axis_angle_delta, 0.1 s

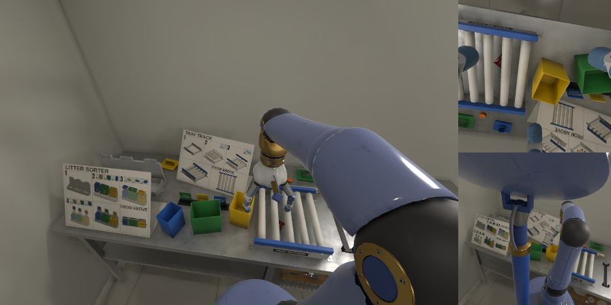R 355 -59 368, -1 -1 -100, 67 74 -1, 112, tips 0 -65 147, 55 32 147, -55 32 147. Base. Camera 24 131 827, 77 -18 -61, -23 -97 0

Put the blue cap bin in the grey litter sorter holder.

position: 2.6 4.3 -2.1; rotation: 0.03 -0.06 -1.00 11.7; gripper: 10.7; thumb: 0.0 0.3 0.0; index: -0.2 -0.1 0.0; middle: 0.2 -0.1 0.0
